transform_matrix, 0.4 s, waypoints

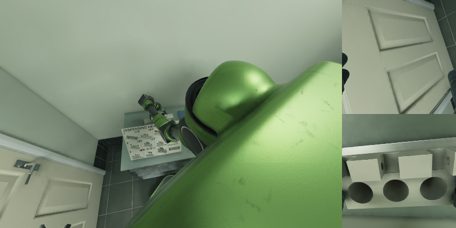R 529 -446 123, -4 -3 -100, 61 79 -5, 126, tips 0 -78 143, 12 69 147, -12 69 146. L 427 422 172, 68 18 -71, -68 -18 -71, 126, tips 0 75 145, 12 -74 147, -12 -74 147. Base. Head -52 55. Camera 76 -57 980, 35 -45 -82, -79 -61 0
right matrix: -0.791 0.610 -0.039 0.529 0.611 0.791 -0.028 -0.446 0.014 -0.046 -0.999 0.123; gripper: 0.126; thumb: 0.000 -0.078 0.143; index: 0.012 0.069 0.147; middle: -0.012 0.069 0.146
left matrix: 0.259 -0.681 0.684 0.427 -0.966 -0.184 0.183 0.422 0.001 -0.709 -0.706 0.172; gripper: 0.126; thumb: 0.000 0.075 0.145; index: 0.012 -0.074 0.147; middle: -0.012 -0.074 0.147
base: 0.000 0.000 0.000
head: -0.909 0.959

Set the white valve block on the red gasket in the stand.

right matrix: -0.792 0.609 -0.029 0.528 0.610 0.793 -0.009 -0.444 0.017 -0.025 -1.000 0.119; thumb: 0.000 -0.089 0.137; index: 0.012 0.088 0.137; middle: -0.012 0.088 0.138
left matrix: 0.260 -0.682 0.684 0.427 -0.966 -0.183 0.184 0.422 0.000 -0.708 -0.706 0.172
base: 0.000 0.000 0.001
head: -0.893 0.961
